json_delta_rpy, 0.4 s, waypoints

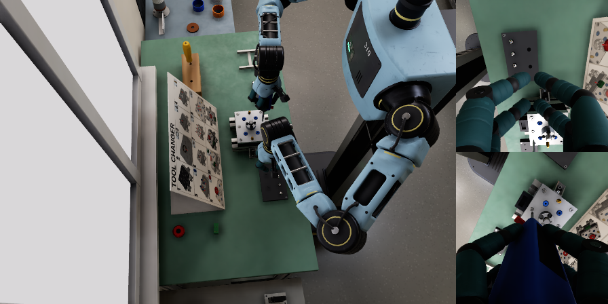R 334 -57 1084, 0 -2 -100, 83 56 -1, 18, tips 20 -16 129, 19 18 130, -19 17 130, -19 -17 130. L 340 147 1034, 0 1 -100, 100 -7 0, 3, tips 19 10 131, 19 -10 131, -19 -9 131, -19 10 131. Base. Camera 482 577 2106, -1 -41 -91, -100 8 -2

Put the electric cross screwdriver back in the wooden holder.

{"right": {"position": {"x": 21.8, "y": 14.7, "z": 12.7}, "rotation": {"roll": -0.1, "pitch": 0.1, "yaw": 11.3}, "grip": 0.03, "thumb": {"thumb_x": -2.2, "thumb_y": 24.9, "thumb_z": -13.1}, "index": {"index_x": 0.0, "index_y": -39.0, "index_z": -25.0}, "middle": {"middle_x": 0.0, "middle_y": -38.0, "middle_z": -25.1}, "ring": {"ring_x": 2.0, "ring_y": 38.7, "ring_z": -25.8}}, "left": {"position": {"x": 0.1, "y": 0.0, "z": -0.1}, "thumb": {"thumb_x": 0.0, "thumb_y": -0.4, "thumb_z": -0.8}, "index": {"index_x": 0.0, "index_y": 0.6, "index_z": 0.1}, "middle": {"middle_x": 0.0, "middle_y": -0.1, "middle_z": 0.1}, "ring": {"ring_x": 0.0, "ring_y": -0.1, "ring_z": 0.0}}, "base": {"forward": 0.0, "left": -0.1, "turn_left": 0.0}}
